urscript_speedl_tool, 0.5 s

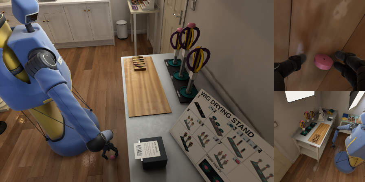R -294 1524 685, 13 95 -29, 93 -2 36, 69, tips 0 -43 176, 15 49 178, -15 48 178. Base. Camera 1556, -2 68 74, 100 2 0

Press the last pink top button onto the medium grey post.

speedl(in_tool([-0.023, 0.009, 0.000, 0.07, 0.43, 0.35]), a=5)
rq_move(128)
set_thumb([0.000, 0.000, 0.000])
set_index([0.000, 0.000, 0.000])
set_middle([0.000, 0.000, 0.000])
set_base([0.000, 0.000, 0.000])
